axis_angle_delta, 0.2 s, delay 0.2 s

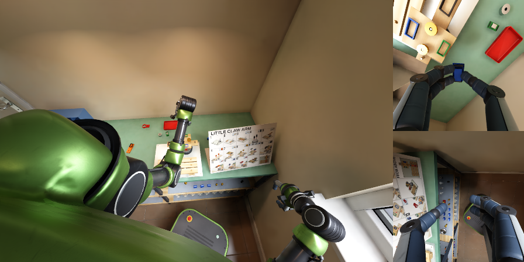R 400 -241 982, 26 -1 -97, -75 -63 -19, 41, tips 0 -30 145, 12 28 147, -12 29 147. L 569 367 1002, 6 -1 -100, 50 87 2, 10, tips 0 13 145, 12 -15 146, -12 -14 146. Base. Camera 99 35 1655, 54 28 -79, 46 -89 0

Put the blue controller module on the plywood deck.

right position: 0.0 0.0 0.0; gripper: 4.2; thumb: 0.0 0.1 0.0; index: 0.0 0.0 0.0; middle: 0.0 0.1 0.0
left position: -7.0 -3.8 -1.1; rotation: 0.00 0.13 -0.99 20.1; gripper: 0.0; thumb: 0.0 -0.7 -0.2; index: 0.0 0.5 -0.1; middle: 0.0 0.7 -0.3
base: 0.0 0.0 0.0
